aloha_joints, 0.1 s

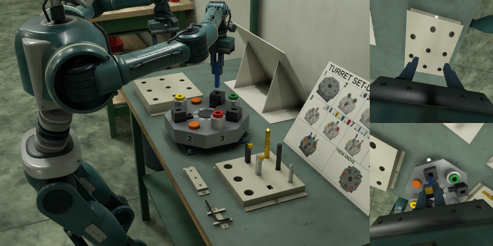R joints 96 -5 -90 53 95 -93 16, 533 58 204, -1 0 -100, 67 -74 0, 13. L joints 93 66 -83 108 94 -99 -48, 425 320 212, 0 0 -100, -100 1 0, 61. Torso joints 408. Base. Camera -49 -1308 798, 28 84 -47, 94 -34 -4
[1.626, 1.157, -1.455, 1.889, 1.645, -1.721, -0.842, 0.55, 1.669, -0.081, -1.568, 0.920, 1.656, -1.632, 0.272, 0.11, 0.408, 0.000, 0.000, 0.000]

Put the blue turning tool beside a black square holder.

[1.625, 1.158, -1.455, 1.890, 1.645, -1.721, -0.843, 0.55, 1.646, -0.090, -1.576, 0.913, 1.638, -1.611, 0.260, 0.00, 0.409, 0.000, 0.000, 0.000]
